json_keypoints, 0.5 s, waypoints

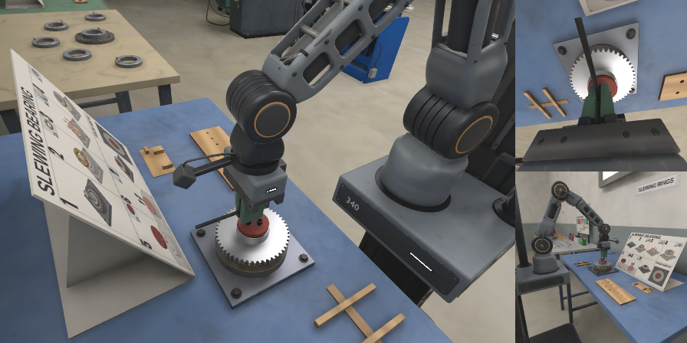R 444 -67 112, 0 0 -100, -6 -100 0, 5. Base. Camera 652 214 482, -47 -61 -63, -83 55 8
{"arm": {"points": [443.2, -67.0, 232.0, 444.5, -54.8, 112.0, 443.0, -79.3, 112.0]}, "base": [0.0, 0.0, 0.000]}

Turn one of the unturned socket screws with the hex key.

{"arm": {"points": [442.9, -66.4, 228.0, 449.6, -58.6, 108.0, 437.8, -75.3, 108.0]}, "base": [0.5, 0.0, 0.000]}
